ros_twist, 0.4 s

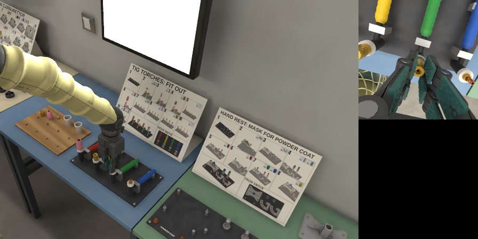R 564 -428 121, 0 1 -100, 0 -100 -1, 14. Base. Camera 22 -1010 1026, 66 39 -64, 57 -81 10

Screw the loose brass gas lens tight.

twist: {linear: {x: -0.002, y: 0.000, z: 0.001}, angular: {x: 0.00, y: 0.01, z: -1.35}}
gripper: {position: 0.000}
cmd_vel: {linear: {x: 0.000, y: 0.000}, angular: {z: 0.000}}
